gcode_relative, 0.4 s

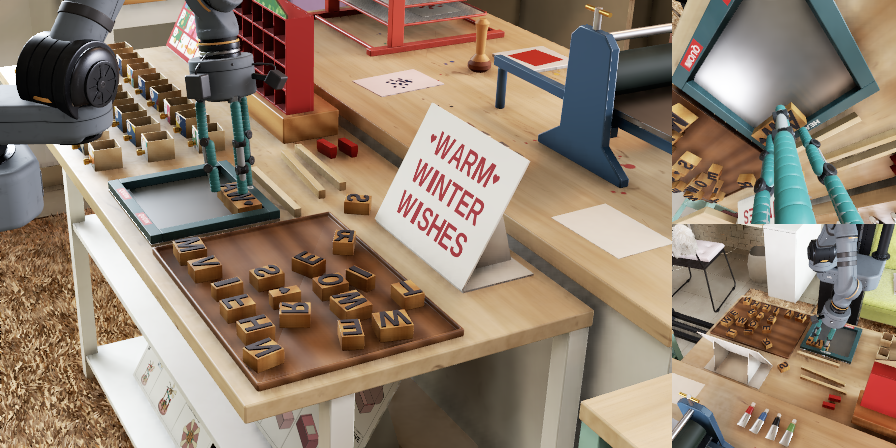R 479 59 41, 0 -21 -98, 0 98 -21, 47. Base. Camera -115 -1456 766, 41 80 -44, 89 -45 1

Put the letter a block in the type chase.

G91 G1 X-0.3 Y0.0 Z-0.5 A0.0 B0.0 C0.0 S62.0
